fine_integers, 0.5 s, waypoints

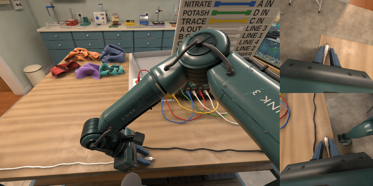R 302 -35 866, 1 -64 -77, -100 -1 0, 22. L 299 562 865, 0 50 -87, 100 -1 0, 22. Base. Camera 115 -5 1300, 78 -4 -62, -6 -100 0
30244,-3529,86627,18305,-18039,6672,2206,29882,56221,86538,-19317,-19200,-5184,2201,0,0,0

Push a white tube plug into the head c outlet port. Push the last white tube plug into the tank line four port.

30255,-3519,86605,18315,-18047,6654,6,29887,56221,86439,-19319,-19203,-5194,2,0,1,-1
